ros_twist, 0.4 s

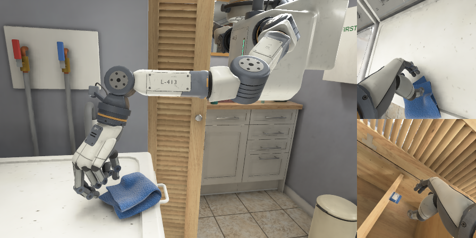R 399 -345 1170, 99 -3 -12, 3 100 -1, 59, tips 15 10 124, 24 84 126, 6 83 125, -10 40 66, -22 39 59. L 540 341 989, -24 -17 -96, -77 -57 29, 40, tips 15 -19 124, 24 -74 125, 7 -74 125, -10 -41 66, -21 -39 60. Camera 471 789 1256, -19 -95 -26, -98 19 4

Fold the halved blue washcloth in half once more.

right_twist: {linear: {x: 0.000, y: 0.000, z: 0.000}, angular: {x: 0.00, y: 0.00, z: 0.00}}
right_gripper: {position: 0.059}
right_thumb: {thumb_x: 0.000, thumb_y: 0.000, thumb_z: 0.000}
right_index: {index_x: 0.000, index_y: 0.000, index_z: 0.000}
right_middle: {middle_x: 0.000, middle_y: 0.000, middle_z: 0.000}
right_ring: {ring_x: 0.000, ring_y: 0.000, ring_z: 0.000}
right_little: {little_x: 0.000, little_y: 0.000, little_z: 0.000}
left_twist: {linear: {x: 0.000, y: 0.002, z: -0.054}, angular: {x: -0.02, y: 0.03, z: 0.05}}
left_gripper: {position: 0.040}
left_thumb: {thumb_x: 0.000, thumb_y: 0.000, thumb_z: 0.000}
left_index: {index_x: -0.001, index_y: -0.003, index_z: 0.000}
left_middle: {middle_x: 0.000, middle_y: 0.000, middle_z: 0.000}
left_ring: {ring_x: 0.000, ring_y: 0.000, ring_z: 0.000}
left_little: {little_x: 0.000, little_y: 0.000, little_z: 0.000}
